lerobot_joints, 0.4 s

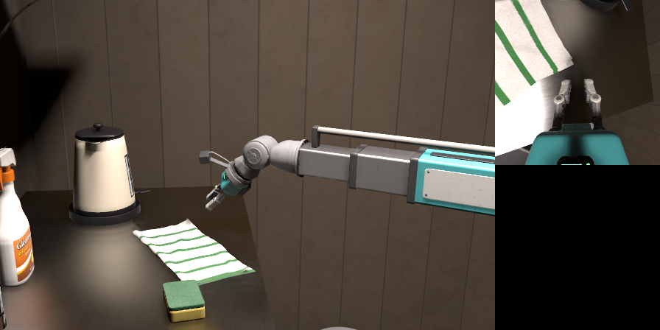R joints 78 102 99 1 -47 -35, 228 -796 976, 16 -67 -73, -72 -59 38, 20. Torso joints 617. Camera 1208 135 1486, -73 -61 -30, -64 77 0
{"j1.pos": 77.6, "j2.pos": 102.3, "j3.pos": 99.4, "j4.pos": 1.1, "j5.pos": -46.5, "j6.pos": -35.2, "grip.pos": 29, "t1.pos": 617.5}

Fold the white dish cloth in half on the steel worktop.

{"j1.pos": 74.5, "j2.pos": 137.5, "j3.pos": 134.6, "j4.pos": 1.7, "j5.pos": -58.1, "j6.pos": -8.6, "grip.pos": 0, "t1.pos": 617.0}
